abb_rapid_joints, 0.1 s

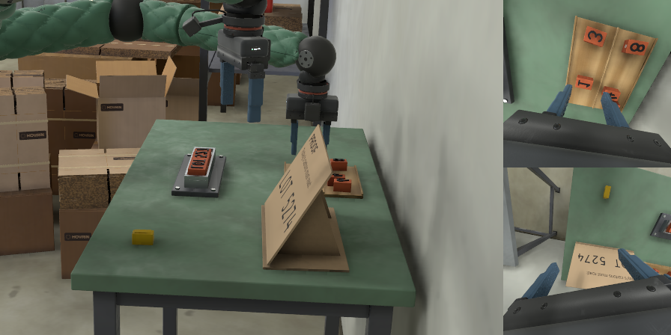R joints -18 124 28 117 -59 80 -142, 623 -401 278, 0 0 -100, 0 100 0, 110. L joints 98 11 -99 68 99 -86 -59, 920 -90 82, -1 0 -100, 90 -43 -1, 55. Torso joints 613. Camera 98 -1664 625, 38 87 -32, 92 -39 4
T_ROB_R: MoveAbsJ [-18.1,124.5,27.8,117.1,-58.6,80.3,-141.7], vmax, fine, tool0;
T_ROB_R: g_MoveTo 110.0;
T_ROB_L: MoveAbsJ [97.5,10.9,-98.6,68.3,99.4,-85.9,-58.8], vmax, fine, tool0;
T_ROB_L: g_MoveTo 54.9;
Set_torso [612.8];

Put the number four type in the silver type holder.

T_ROB_R: MoveAbsJ [-18.1,124.5,27.8,117.2,-58.5,80.3,-141.6], vmax, fine, tool0;
T_ROB_L: MoveAbsJ [96.1,5.5,-98.4,58.3,98.7,-86.0,-63.1], vmax, fine, tool0;
Set_torso [613.6];
